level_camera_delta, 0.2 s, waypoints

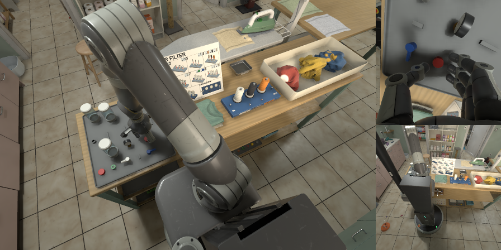R -225 841 422, 0 100 0, -71 0 71, 43, tips 0 -34 176, 30 32 178, 0 32 178, -30 32 178. Base. Head -26 60. Camera 895, 0 87 50, 100 0 0

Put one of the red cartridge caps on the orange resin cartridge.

R500511500500500500498t500502500i500498500m500497500r500498500 B500500500
